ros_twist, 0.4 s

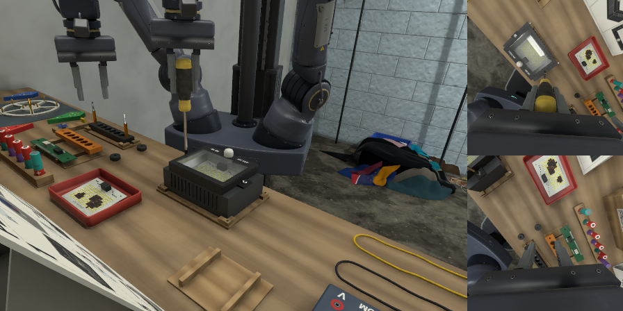R 425 -227 971, 0 0 -100, 72 -69 0, 39. L 431 2 1016, 0 0 -100, 47 -88 0, 29. Base. Camera 978 285 1163, -86 -27 -43, -32 94 5

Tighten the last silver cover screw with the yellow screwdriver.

right_twist: {linear: {x: 0.000, y: 0.000, z: 0.000}, angular: {x: 0.00, y: 0.00, z: 0.00}}
right_gripper: {position: 0.039}
left_twist: {linear: {x: -0.005, y: 0.004, z: 0.000}, angular: {x: 0.01, y: -0.01, z: -2.17}}
left_gripper: {position: 0.000}
cmd_vel: {linear: {x: 0.000, y: 0.000}, angular: {z: 0.000}}
